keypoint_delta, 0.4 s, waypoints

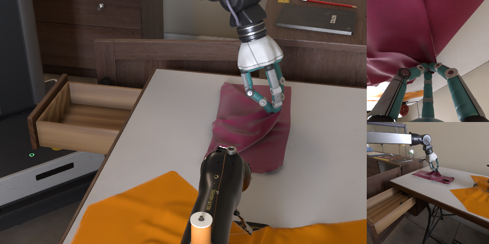R 189 646 1064, 30 91 -29, 92 -36 -16, 1, tips 0 -8 148, 8 5 148, -7 5 148. Camera 1458, 0 54 84, 100 0 0

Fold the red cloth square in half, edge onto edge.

R499518500506497499498500501t500510495i488493493m512493493
